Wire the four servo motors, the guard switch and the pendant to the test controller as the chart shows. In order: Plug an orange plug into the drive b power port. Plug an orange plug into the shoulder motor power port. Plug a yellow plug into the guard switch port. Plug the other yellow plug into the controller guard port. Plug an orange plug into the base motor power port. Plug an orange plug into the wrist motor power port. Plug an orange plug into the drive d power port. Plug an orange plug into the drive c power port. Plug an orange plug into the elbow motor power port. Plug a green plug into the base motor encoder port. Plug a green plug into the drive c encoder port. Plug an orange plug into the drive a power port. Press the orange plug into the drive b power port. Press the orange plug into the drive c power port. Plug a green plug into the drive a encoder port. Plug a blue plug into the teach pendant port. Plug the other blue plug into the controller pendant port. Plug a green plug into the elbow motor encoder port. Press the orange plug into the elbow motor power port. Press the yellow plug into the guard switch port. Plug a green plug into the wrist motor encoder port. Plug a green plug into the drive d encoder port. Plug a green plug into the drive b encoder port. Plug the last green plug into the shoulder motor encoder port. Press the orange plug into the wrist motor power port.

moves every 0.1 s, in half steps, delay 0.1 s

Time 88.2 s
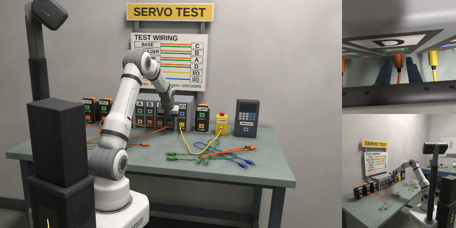C515 R503618649507589545599500484028e469523544

R474450457500512500500
R459448442500526500500
R449454439500538500500
R447464440500546500500
R448474442497552501500
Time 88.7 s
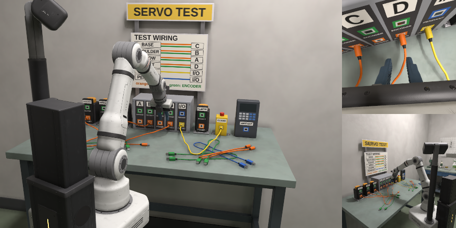C515 R494605634518589542592500461028e459513528

R447478444497556501500
R445480443499560502500
R441482442500566500500
R436482435500572500500
R431484429500576500500
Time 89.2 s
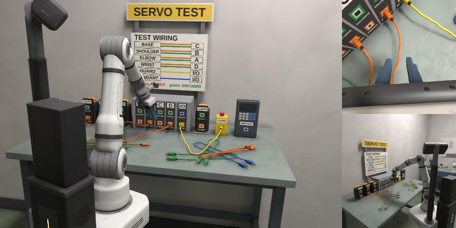C515 R480600618537589526558500418028e450509519

R426486423499576502500
R424492420499574502500
R432502427499560502500
R446512437497546501500
R468526457497528501500
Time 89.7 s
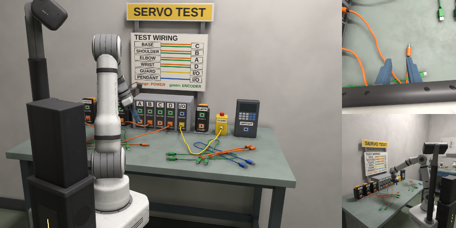C515 R465599599545589505508501400028e446508514

R486534475499514502500
R497526490
hold
hold
hold
R516524498
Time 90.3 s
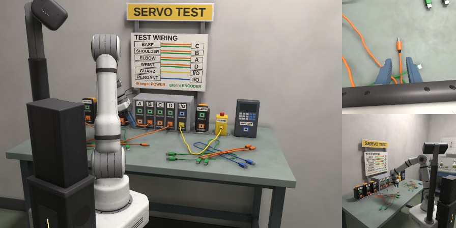C515 R462604594545589500499500400028e445508515

R533550498
R539562499498502499500
R533558498
R527552498
R525548497
